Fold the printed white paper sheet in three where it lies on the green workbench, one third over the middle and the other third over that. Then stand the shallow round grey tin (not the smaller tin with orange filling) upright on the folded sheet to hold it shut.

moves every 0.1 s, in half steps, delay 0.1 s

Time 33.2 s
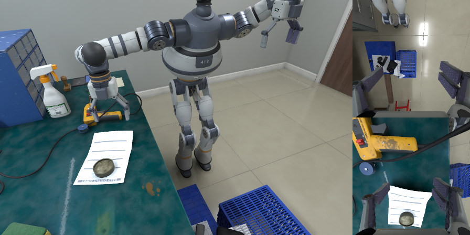C536 R437601394500600500599500514098e407561452 L593555438500600500594500535120e633507492

R500568500e495496512
R500578500e495496512
R499564496
R501538489
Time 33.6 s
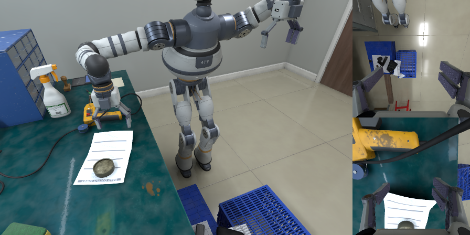C536 R437611394500600501599500514098e407560454 L593555438500600500594500535120e633507492

R501514483
R501492483
R501480486
R500472484
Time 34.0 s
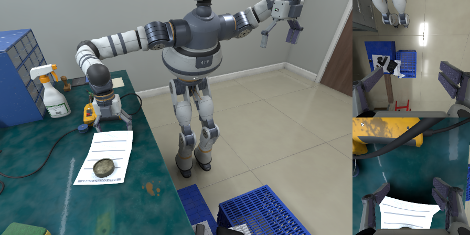C536 R437616392500600500599500514098e407558452 L593555438500600500594500535120e633507492

R500472482
R500472476
R500474470
R501474462
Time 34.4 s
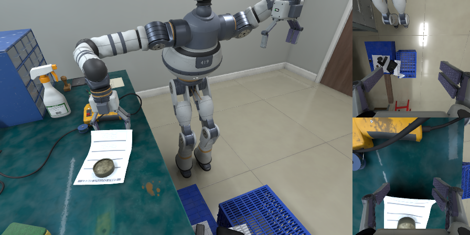C536 R437610388500600500599500514098e408556449 L593555438500600500594500535120e633507492

R502478453
R501486446
R501496443
R501502446
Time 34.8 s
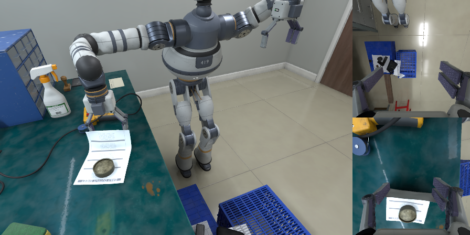C536 R438606379500600501599499514098e411549441 L593555438500600500594500535120e633507492

R500508452
R501516462
R500526470
R500532482
